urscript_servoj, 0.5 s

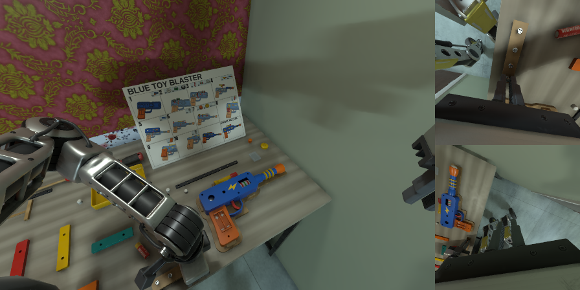R joints -18 126 23 130 -62 70 -117, 322 -269 287, 0 0 -100, -26 -97 0, 15. L joints 67 33 -114 133 -130 78 57, 211 99 33, 0 0 -100, 78 63 -1, 8. Torso joints 468. Base. Head 12 45. Camera 120 17 543, 69 15 -71, 21 -98 0
servoj([-0.3219, 2.1952, 0.4018, 2.2621, -1.0904, 1.2184, -2.0459]) # right
rq_move(219) # right
servoj([1.1639, 0.5794, -1.9944, 2.3176, -2.2696, 1.3682, 0.9946]) # left
rq_move(236) # left
set_torso([0.468])
set_base([0.000, 0.000, 0.0000])
set_head([0.2112, 0.7853])

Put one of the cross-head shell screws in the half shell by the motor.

servoj([-0.3275, 2.1950, 0.3990, 2.2644, -1.0971, 1.2118, -2.0434]) # right
servoj([1.1969, 0.5830, -1.9835, 2.3504, -2.2341, 1.3838, 1.0067]) # left
rq_move(240) # left
set_torso([0.470])
set_base([0.000, 0.000, 0.0002])
